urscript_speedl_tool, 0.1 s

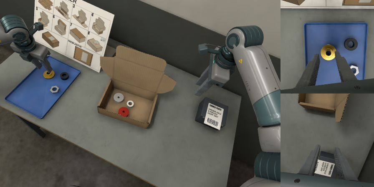R 313 570 370, -5 100 1, 27 0 96, 39. L -350 740 527, 4 99 13, 96 0 -29, 42. Camera 806, 12 86 49, 99 -14 0

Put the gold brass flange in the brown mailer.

speedl(in_tool([0.000, 0.000, 0.000, 0.00, 0.00, 0.00]), a=5) # right
rq_move(177) # right
speedl(in_tool([-0.011, 0.009, 0.109, 0.02, 0.03, 0.01]), a=5) # left
rq_move(172) # left
